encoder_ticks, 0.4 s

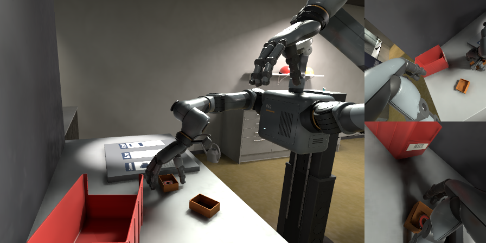R joints 91 10 -67 41 -124 69 -126, 685 140 1075, -1 1 -100, 100 0 -1, 87, tips 17 -5 124, 28 98 125, 6 99 125, -17 99 121. L joints 62 94 -10 107 95 -102 34, 487 362 1421, 0 0 -100, -100 0 0, 96, tips 17 13 122, 29 -106 123, 6 -107 125, -18 -107 121. Torso joints 731. Camera 887 806 1439, -34 -91 -22, -94 34 3
3078,2158,1281,2519,640,2828,610,87,17,-5,124,28,98,125,6,99,125,-17,99,121,2756,3116,1931,3271,3134,888,2436,96,17,13,122,29,-106,123,6,-107,125,-18,-107,121,731

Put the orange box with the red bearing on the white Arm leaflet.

3075,2158,1279,2519,639,2825,611,54,17,12,124,26,78,125,6,79,125,-16,79,121,2757,3116,1931,3271,3133,888,2436,96,17,13,122,29,-106,123,6,-107,125,-18,-107,121,731
